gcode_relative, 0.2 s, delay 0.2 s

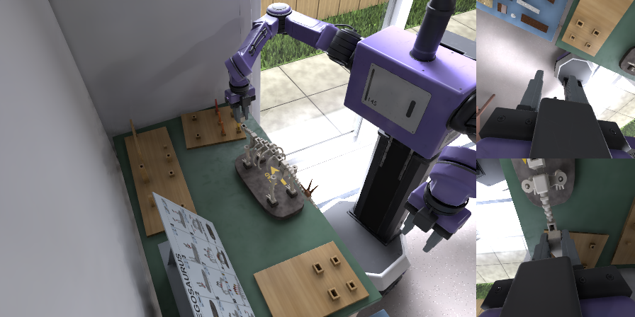R 409 -380 980, 0 0 -100, 99 -14 0, 22. L 459 319 1150, 0 0 -100, 0 -100 0, 40. Base. Camera 967 418 1822, -38 -56 -74, -80 59 -4

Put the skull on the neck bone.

T1 G91 G1 X-0.7 Y0.1 Z-0.6 A0.0 B0.0 C0.0 S11.5
